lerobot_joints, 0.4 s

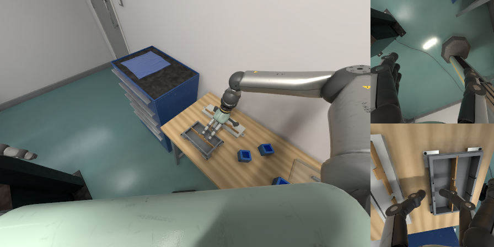R joints 91 41 -112 97 -67 5 15, 506 -219 99, -8 10 -99, -63 76 13, 26, tips 0 -23 144, 23 102 129, 0 21 146, -23 102 129. L joints 34 131 -20 133 -80 38 -154, 266 474 406, 0 0 -100, 0 -100 0, 126, tips 0 76 145, 23 -74 147, 0 -74 147, -23 -74 147. Torso joints 866. Base. Camera 125 -4 721, 56 -4 -83, -7 -100 0
{"right_j1.pos": 90.6, "right_j2.pos": 41.5, "right_j3.pos": -111.8, "right_j4.pos": 96.7, "right_j5.pos": -66.7, "right_j6.pos": 5.2, "right_j7.pos": 14.9, "right_grip.pos": 21, "right_thumb_x.pos": 0.0, "right_thumb_y.pos": -22.8, "right_thumb_z.pos": 144.5, "right_index_x.pos": 23.0, "right_index_y.pos": 102.0, "right_index_z.pos": 129.2, "right_middle_x.pos": 0.0, "right_middle_y.pos": 21.2, "right_middle_z.pos": 146.1, "right_ring_x.pos": -23.0, "right_ring_y.pos": 102.1, "right_ring_z.pos": 129.1, "left_j1.pos": 34.1, "left_j2.pos": 131.5, "left_j3.pos": -19.9, "left_j4.pos": 132.5, "left_j5.pos": -79.8, "left_j6.pos": 38.2, "left_j7.pos": -153.6, "left_grip.pos": 100, "left_thumb_x.pos": 0.0, "left_thumb_y.pos": 75.8, "left_thumb_z.pos": 144.9, "left_index_x.pos": 23.0, "left_index_y.pos": -74.1, "left_index_z.pos": 146.5, "left_middle_x.pos": 0.0, "left_middle_y.pos": -74.1, "left_middle_z.pos": 146.5, "left_ring_x.pos": -23.0, "left_ring_y.pos": -74.1, "left_ring_z.pos": 146.5, "t1.pos": 865.9, "forward.pos": 0.0, "left.pos": 0.0, "turn_left.pos": 0.0}

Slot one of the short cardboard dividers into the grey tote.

{"right_j1.pos": 92.6, "right_j2.pos": 47.8, "right_j3.pos": -115.6, "right_j4.pos": 88.0, "right_j5.pos": -66.3, "right_j6.pos": 9.4, "right_j7.pos": 0.5, "right_grip.pos": 21, "right_thumb_x.pos": 0.0, "right_thumb_y.pos": -23.7, "right_thumb_z.pos": 144.3, "right_index_x.pos": 23.0, "right_index_y.pos": 101.7, "right_index_z.pos": 129.6, "right_middle_x.pos": 0.0, "right_middle_y.pos": 21.7, "right_middle_z.pos": 145.9, "right_ring_x.pos": -23.0, "right_ring_y.pos": 102.1, "right_ring_z.pos": 129.1, "left_j1.pos": 34.0, "left_j2.pos": 131.6, "left_j3.pos": -19.8, "left_j4.pos": 132.4, "left_j5.pos": -79.8, "left_j6.pos": 38.3, "left_j7.pos": -153.7, "left_grip.pos": 100, "left_thumb_x.pos": 0.0, "left_thumb_y.pos": 75.8, "left_thumb_z.pos": 144.9, "left_index_x.pos": 23.0, "left_index_y.pos": -74.1, "left_index_z.pos": 146.5, "left_middle_x.pos": 0.0, "left_middle_y.pos": -74.1, "left_middle_z.pos": 146.5, "left_ring_x.pos": -23.0, "left_ring_y.pos": -74.1, "left_ring_z.pos": 146.5, "t1.pos": 864.8, "forward.pos": -0.1, "left.pos": 0.0, "turn_left.pos": 0.0}
